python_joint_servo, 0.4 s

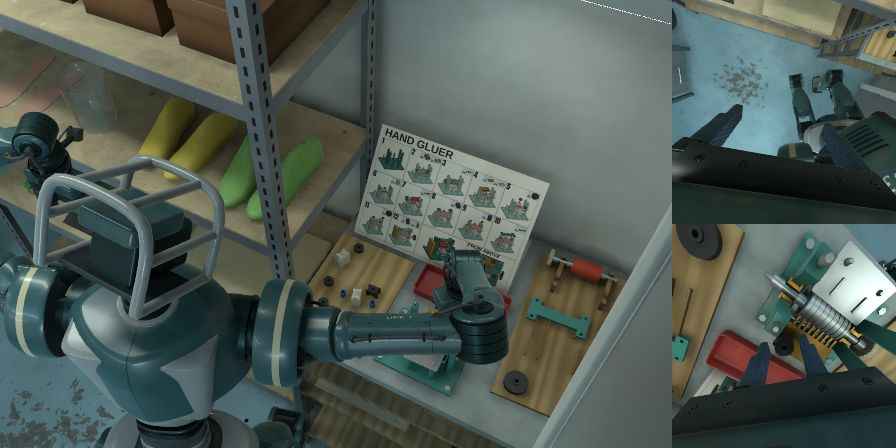R joints 11 106 -44 106 -83 55 -21, 298 -528 90, -1 -1 -100, -46 89 0, 40. L joints 130 60 -75 128 -40 112 -118, 229 221 432, 0 0 -100, -34 -94 0, 110. Torso joints 382. Base. Camera -501 -402 1421, 61 10 -79, 14 -99 -2
right.servo_j([0.186, 1.843, -0.764, 1.847, -1.444, 0.968, -0.369])
right.gripper.move(0.040)
left.servo_j([2.273, 1.048, -1.308, 2.238, -0.692, 1.963, -2.062])
left.gripper.move(0.110)
torso.move(0.382)
base.move(0.000, 0.000, 0.000)

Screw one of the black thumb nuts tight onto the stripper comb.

right.servo_j([0.188, 1.846, -0.770, 1.850, -1.446, 0.963, -0.434])
